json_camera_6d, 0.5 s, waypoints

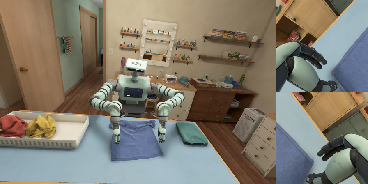R -136 302 784, -12 89 44, 20 46 -87, 39, tips 13 13 105, 18 65 105, 3 65 105. L 147 313 842, -11 89 44, -8 -45 89, 37, tips 13 -15 104, 18 -64 105, 3 -65 105. Base. Camera 1514, 11 -91 -41
{"right": {"position": [-0.136, 0.302, 0.784], "rotation": [0.972, 0.017, 0.235, 0.201, 0.456, -0.867], "gripper": 0.039, "thumb": [0.013, 0.013, 0.105], "index": [0.018, 0.065, 0.105], "middle": [0.003, 0.065, 0.105]}, "left": {"position": [0.147, 0.313, 0.842], "rotation": [-0.990, -0.061, -0.124, -0.084, -0.451, 0.889], "gripper": 0.037, "thumb": [0.013, -0.015, 0.104], "index": [0.018, -0.064, 0.105], "middle": [0.003, -0.065, 0.105]}, "base": [0.000, 0.000, 0.000]}

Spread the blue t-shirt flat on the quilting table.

{"right": {"position": [-0.134, 0.377, 0.768], "rotation": [0.974, 0.022, 0.227, 0.197, 0.423, -0.884], "gripper": 0.037, "thumb": [0.013, 0.015, 0.105], "index": [0.018, 0.064, 0.105], "middle": [0.003, 0.064, 0.105]}, "left": {"position": [0.142, 0.386, 0.831], "rotation": [-0.985, -0.053, -0.164, -0.127, -0.421, 0.898], "gripper": 0.037, "thumb": [0.013, -0.014, 0.104], "index": [0.018, -0.064, 0.105], "middle": [0.003, -0.064, 0.105]}, "base": [0.000, 0.000, 0.000]}
